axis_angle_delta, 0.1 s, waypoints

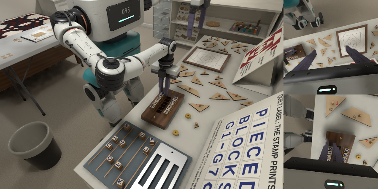R 363 7 824, 0 0 -100, 99 13 0, 18. L 339 340 1037, 0 0 -100, 0 100 0, 128. Base. Camera 691 -540 1387, -49 56 -67, 77 63 -4

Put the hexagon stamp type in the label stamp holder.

right position: 0.0 0.0 0.1; rotation: 0.06 0.03 -1.00 0.6; gripper: 2.4
left position: 0.0 0.0 0.0
base: -0.1 0.0 0.0
